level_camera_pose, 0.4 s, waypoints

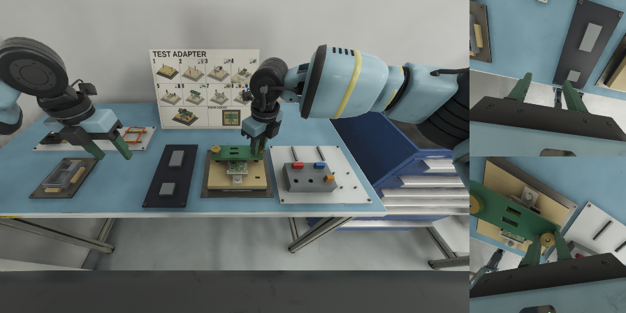R 73 357 334, 0 100 0, 75 0 66, 27. L -314 307 265, 0 100 0, 100 0 1, 62. Base. Head 0 50. Camera 1309, 0 77 64, 100 0 0
R518589334500600500575500566027 L421577316500600500600500501062 B500500500 E500500

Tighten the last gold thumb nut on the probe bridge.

R518589334500600500600500493000 L422577316 E500499
